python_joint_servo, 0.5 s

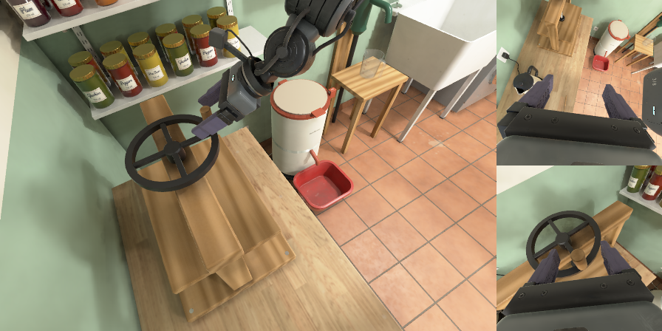R joints -23 114 12 105 -40 -27 -38, 586 -573 1305, 71 -40 -58, -49 -87 0, 78. L joints 117 38 -72 91 -84 42 -102, 465 72 1526, -1 -64 -77, -100 -7 7, 94. Torso joints 680. Camera 649 -193 1636, -20 -54 -81, -88 47 -10
right.servo_j([-0.405, 1.989, 0.217, 1.836, -0.699, -0.479, -0.663])
right.gripper.move(0.078)
left.servo_j([2.042, 0.655, -1.263, 1.591, -1.458, 0.737, -1.773])
left.gripper.move(0.094)
torso.move(0.680)

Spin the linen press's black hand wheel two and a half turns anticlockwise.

right.servo_j([0.016, 1.926, 0.118, 2.076, -1.035, -0.466, -0.547])
right.gripper.move(0.092)
